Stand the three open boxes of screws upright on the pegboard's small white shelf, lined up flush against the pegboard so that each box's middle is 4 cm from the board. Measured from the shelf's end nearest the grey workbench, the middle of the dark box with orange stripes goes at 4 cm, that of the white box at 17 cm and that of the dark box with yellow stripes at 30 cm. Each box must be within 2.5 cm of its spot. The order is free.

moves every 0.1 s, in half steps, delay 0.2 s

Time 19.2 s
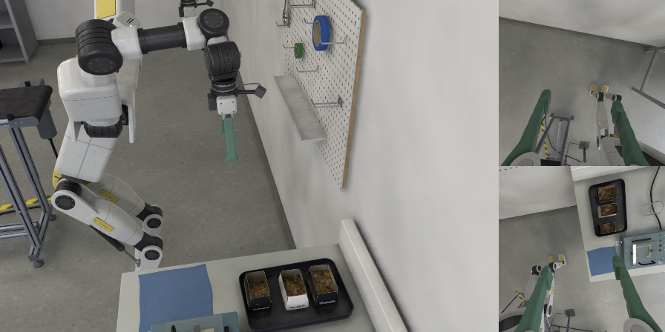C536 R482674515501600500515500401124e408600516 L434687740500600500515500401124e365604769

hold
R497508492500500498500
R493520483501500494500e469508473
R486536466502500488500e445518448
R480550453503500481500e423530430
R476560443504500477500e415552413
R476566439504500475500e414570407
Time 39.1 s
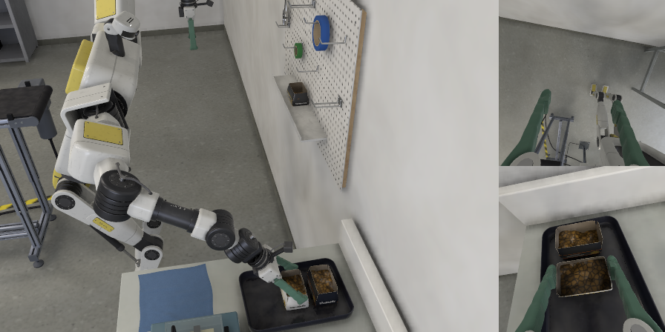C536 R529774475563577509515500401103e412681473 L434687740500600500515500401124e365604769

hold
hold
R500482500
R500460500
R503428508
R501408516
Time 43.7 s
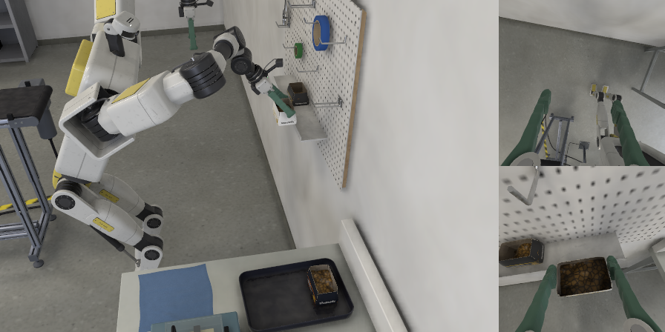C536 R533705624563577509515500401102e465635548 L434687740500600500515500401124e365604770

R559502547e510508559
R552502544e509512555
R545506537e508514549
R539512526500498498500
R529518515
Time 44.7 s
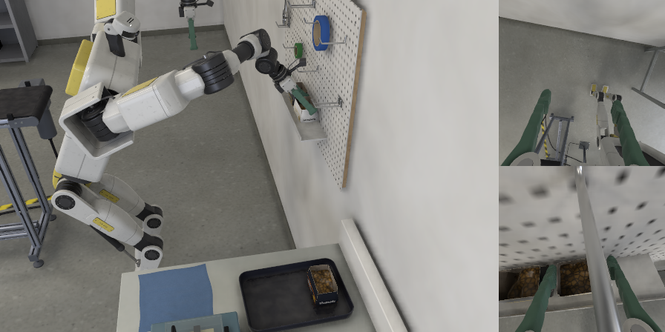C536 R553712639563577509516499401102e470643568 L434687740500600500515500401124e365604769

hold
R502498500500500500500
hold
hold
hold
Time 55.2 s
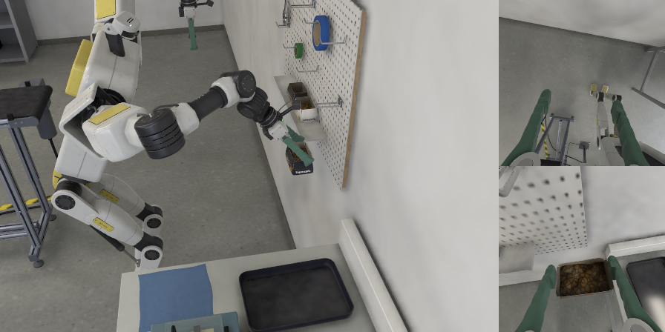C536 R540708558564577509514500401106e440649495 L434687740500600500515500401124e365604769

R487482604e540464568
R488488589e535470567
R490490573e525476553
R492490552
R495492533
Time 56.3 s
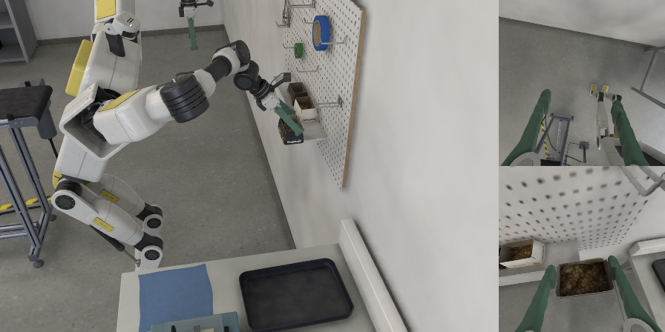C536 R536703591563577510515500401106e455637519 L434687740500600500515500401124e365604769

R531500525
R549502538
R560504547e528500556
R560504547e529502562
R554502544e526506557
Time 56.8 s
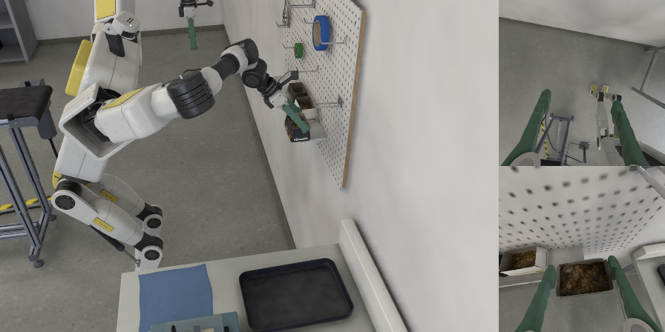C536 R544704597563577510515500401106e458638525 L434687740500600500515500401124e365604769

R544506535e523508551
R537512526e516510538
R527518516e514514526
R519520507e510514512
R511516504e505508505
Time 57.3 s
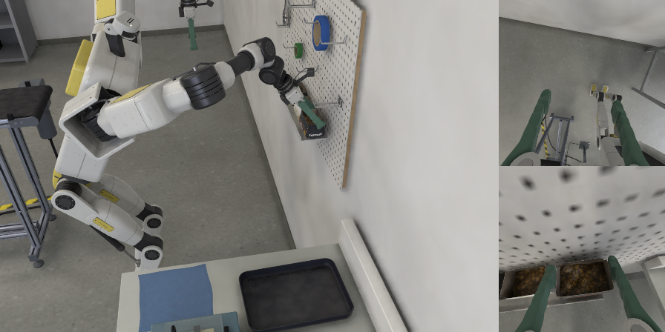C536 R557707606563577509515500401106e465640540 L434687740500600500515500401124e365604769

R502512500
R500504500
hold
hold
R500502500500500500514
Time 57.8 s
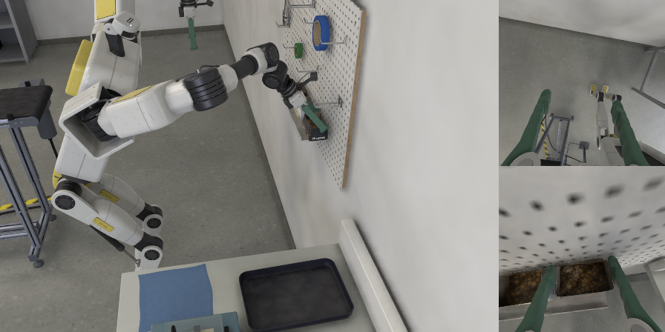C536 R559711607563577510515500401106e467642541 L434687740500600500515500401124e365604769

R500502500500500500512
hold
hold
hold
hold
hold
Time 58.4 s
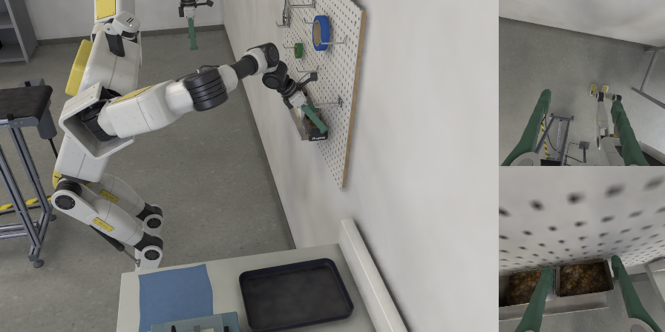C536 R559711607564577510515500401118e467643541 L434687740500600500515500401124e365604769

hold
R498498500
R489488498
R479476497
R465460496
R452448492500500500506
R438450490e473464472
R425462490e471466470
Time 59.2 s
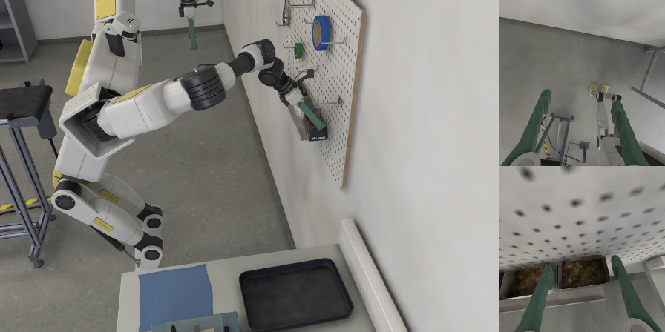C536 R555706606564576510515500401118e465640539 L434687740500600500515500401124e365604769

R427478490e475476472
R440492490498500502500
R456500491
R471502495
hold
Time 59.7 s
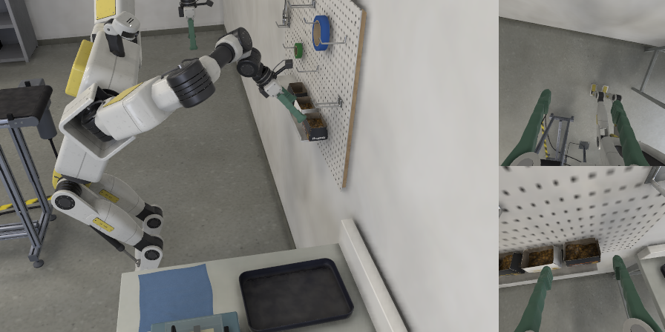C536 R537698604564576510515500401124e458633531 L434687740500600500515500401124e365604769

R496500499
R500500500
hold
hold
hold
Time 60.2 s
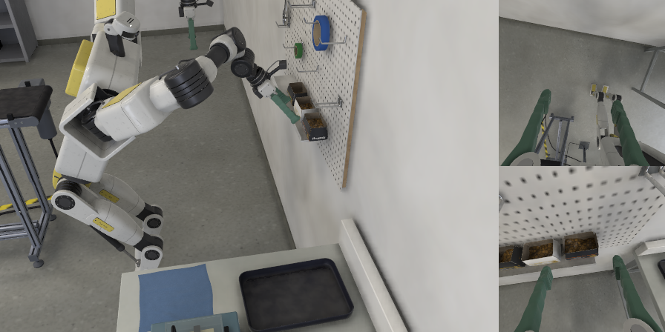C536 R533698603563577510515500401124e457633529 L434687740500600500515500401124e365604769

hold
hold
hold
hold
hold
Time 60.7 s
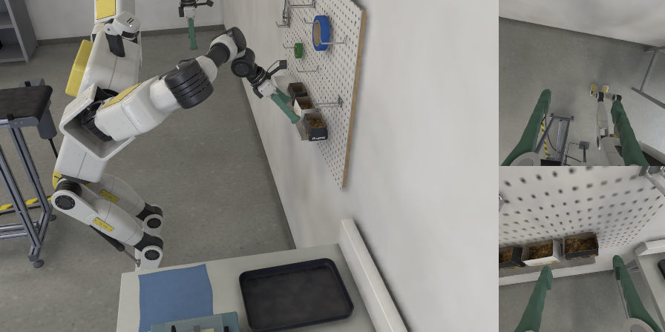C536 R533698603563577510515500401124e457633529 L434687740500600500515500401124e365604769

hold
hold
hold
hold
hold
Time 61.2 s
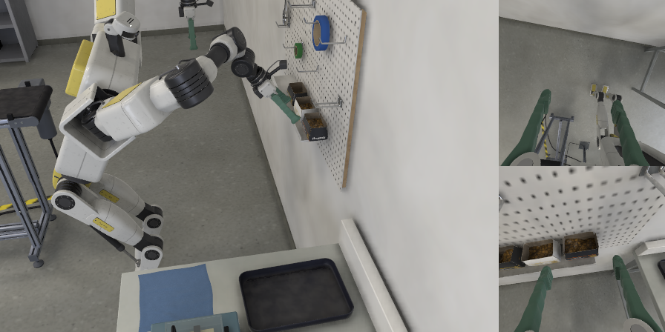C536 R533698603563577510515500401124e457633529 L434687740500600500515500401124e365604769

done
